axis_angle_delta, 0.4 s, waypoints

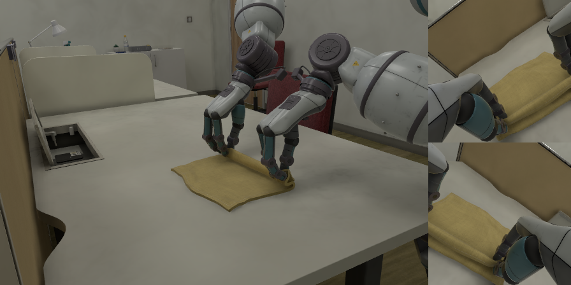R 689 -335 37, 0 -1 -100, 100 4 0, 0, tips 21 47 153, 30 67 155, 5 66 154. L 674 -132 41, 1 0 -100, -100 -5 -1, 0, tips 23 -45 154, 31 -65 156, 7 -64 154. Camera 1118 439 339, -43 -85 -31, -88 47 -4

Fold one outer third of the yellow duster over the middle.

right position: 3.6 0.3 2.2; rotation: -0.12 -0.65 0.75 0.4; gripper: 4.6; thumb: 0.1 -2.2 0.0; index: 0.0 2.4 0.0; middle: 0.0 2.4 0.1
left position: 3.6 0.2 2.2; rotation: 0.10 -0.96 -0.25 0.2; gripper: 4.7; thumb: -0.1 2.2 -0.1; index: -0.1 -2.6 -0.1; middle: -0.1 -2.6 0.1
